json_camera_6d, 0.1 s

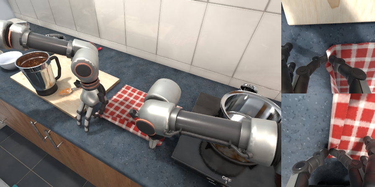R 49 168 598, -3 68 73, 33 -68 65, 0, tips 0 -7 146, 23 77 145, 0 9 148, -23 77 145. L -168 81 684, 1 74 67, 63 -52 57, 0, tips 0 11 146, 23 -78 145, 0 -6 148, -23 -78 145. Camera 1418, 1 -72 -69
{"right": {"position": [0.049, 0.168, 0.598], "rotation": [-0.942, -0.266, 0.207, 0.335, -0.680, 0.652], "gripper": 0.000, "thumb": [0.000, -0.007, 0.146], "index": [0.023, 0.077, 0.145], "middle": [0.000, 0.009, 0.148], "ring": [-0.023, 0.077, 0.145]}, "left": {"position": [-0.168, 0.081, 0.684], "rotation": [-0.774, -0.417, 0.477, 0.633, -0.525, 0.569], "gripper": 0.000, "thumb": [0.000, 0.011, 0.146], "index": [0.023, -0.078, 0.145], "middle": [0.000, -0.006, 0.148], "ring": [-0.023, -0.078, 0.145]}}

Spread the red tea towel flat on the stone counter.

{"right": {"position": [0.047, 0.172, 0.598], "rotation": [-0.944, -0.258, 0.206, 0.329, -0.680, 0.655], "gripper": 0.000, "thumb": [0.000, 0.004, 0.141], "index": [0.023, 0.077, 0.145], "middle": [0.000, -0.009, 0.140], "ring": [-0.023, 0.077, 0.145]}, "left": {"position": [-0.170, 0.084, 0.684], "rotation": [-0.772, -0.419, 0.478, 0.636, -0.517, 0.573], "gripper": 0.000, "thumb": [0.000, -0.002, 0.140], "index": [0.023, -0.078, 0.145], "middle": [0.000, 0.011, 0.139], "ring": [-0.023, -0.078, 0.145]}}
